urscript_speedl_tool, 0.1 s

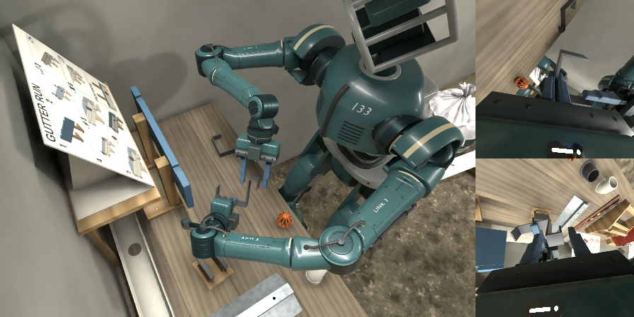R 48 780 499, -9 85 -52, 95 -8 -31, 52. L -11 851 472, 30 52 80, 10 -85 52, 4. Base. Camera 1043, 0 80 59, 100 0 0

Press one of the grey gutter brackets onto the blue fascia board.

speedl(in_tool([0.000, 0.000, 0.000, 0.00, 0.00, 0.00]), a=5) # right
rq_move(135) # right
speedl(in_tool([0.000, 0.000, 0.000, 0.00, 0.00, 0.00]), a=5) # left
rq_move(255) # left
set_base([0.000, 0.000, 0.00])
